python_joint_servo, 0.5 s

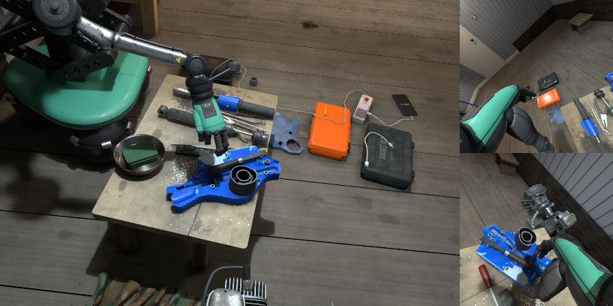R joints 29 40 -19 77 12 -61 81, 551 -449 138, 2 15 -99, 46 -88 -12, 63, tips 15 8 124, 24 87 125, 6 86 125, -10 41 61, -22 40 56. L joints 67 -1 -50 94 4 -99 51, 592 -76 426, 0 0 -100, -100 0 0, 96, tips 15 12 123, 21 -106 124, 4 -106 125, -13 -107 122, -28 -104 102. Torso joints 69. Camera 590 -1219 929, 1 68 -74, 99 8 8
right.servo_j([0.513, 0.700, -0.323, 1.341, 0.211, -1.071, 1.413])
right.gripper.move(0.063)
right.move_thumb(0.015, 0.008, 0.124)
right.move_index(0.024, 0.087, 0.125)
right.move_middle(0.006, 0.086, 0.125)
right.move_ring(-0.010, 0.041, 0.061)
right.move_little(-0.022, 0.040, 0.056)
left.servo_j([1.161, -0.020, -0.879, 1.642, 0.078, -1.732, 0.890])
left.gripper.move(0.096)
left.move_thumb(0.015, 0.012, 0.123)
left.move_index(0.021, -0.106, 0.124)
left.move_middle(0.004, -0.106, 0.125)
left.move_ring(-0.013, -0.107, 0.122)
left.move_little(-0.028, -0.104, 0.102)
torso.move(0.069)

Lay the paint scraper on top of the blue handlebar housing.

right.servo_j([0.399, 0.762, -0.272, 1.527, 0.239, -1.153, 1.451])
right.gripper.move(0.070)
right.move_thumb(0.015, 0.004, 0.124)
right.move_index(0.024, 0.089, 0.125)
right.move_middle(0.006, 0.089, 0.125)
right.move_ring(-0.010, 0.041, 0.066)
right.move_little(-0.021, 0.039, 0.060)
